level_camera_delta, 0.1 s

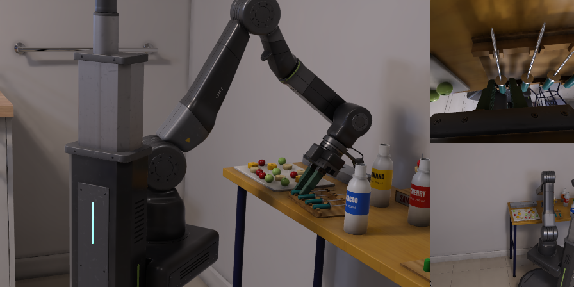R 242 508 1735, -55 81 -19, 32 0 -95, 24. Base. Camera 1352, 1 22 98, 100 -4 0

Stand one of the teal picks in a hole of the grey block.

R500501500500500500492 B500500500
